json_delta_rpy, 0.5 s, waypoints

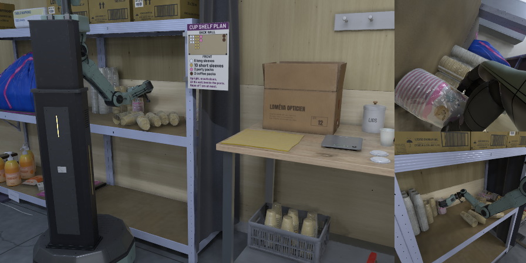R 827 -114 966, 94 13 -31, -17 98 -9, 68, tips 23 0 149, 28 89 150, 5 86 149, -16 82 145. Base. Camera -1814 -900 1326, 97 11 -23, 11 -99 -1

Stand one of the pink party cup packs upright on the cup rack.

{"arm": {"position": {"x": 9.0, "y": 1.0, "z": -6.1}, "rotation": {"roll": -0.1, "pitch": 0.9, "yaw": 0.0}, "grip": 0.47, "thumb": {"thumb_x": 0.2, "thumb_y": 42.0, "thumb_z": -3.0}, "index": {"index_x": -1.0, "index_y": -23.8, "index_z": -6.2}, "middle": {"middle_x": 0.7, "middle_y": -11.2, "middle_z": -3.4}, "ring": {"ring_x": 0.1, "ring_y": -2.3, "ring_z": -0.6}}}
